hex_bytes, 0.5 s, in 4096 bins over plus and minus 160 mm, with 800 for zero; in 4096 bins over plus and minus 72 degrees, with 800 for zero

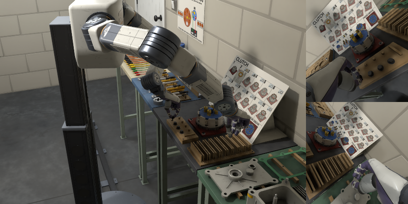R 292 725 1112, 1 100 0, 72 -1 69, 10, tips 15 34 124, 23 59 125, 6 59 126, -10 40 66, -21 39 59. L 76 834 1448, -1 100 -1, -94 -1 -34, 0, tips 15 -37 124, 16 -59 125, 7 -44 70, -10 -40 62, -21 -39 56. Base. Camera 1746, -1 46 89, 100 2 0

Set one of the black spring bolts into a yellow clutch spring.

800800800800800800E528008008008008008008008008008008008008008008009224DE52A802805500FFF8008008008008008008027FD7CB8027F57CF7F67F97E0800800800
